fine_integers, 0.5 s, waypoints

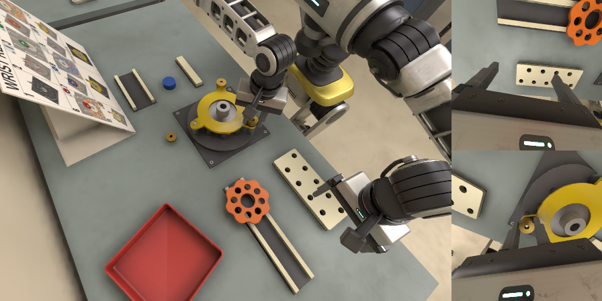R 291 132 84, 0 0 -100, 77 -64 0, 29. L 269 435 116, 0 0 -100, 0 -100 0, 110. Base. Camera 547 384 566, -27 -37 -89, -89 45 8
29123,13242,8381,28419,13377,46,2878,26929,43462,11556,31414,1,5,11000,0,0,0

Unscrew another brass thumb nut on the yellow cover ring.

29086,13269,8315,26266,17218,47,3979,26934,43457,11556,31415,1,2,11000,-9,-4,4
